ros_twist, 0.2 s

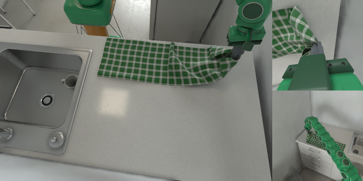R 809 -467 1035, 22 -14 -96, 97 2 22, 3. Camera 491 -854 1564, -9 34 -93, 99 13 -5

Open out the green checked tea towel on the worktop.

twist: {linear: {x: 0.035, y: 0.004, z: -0.065}, angular: {x: -0.02, y: -0.07, z: 0.00}}
gripper: {position: 0.000}
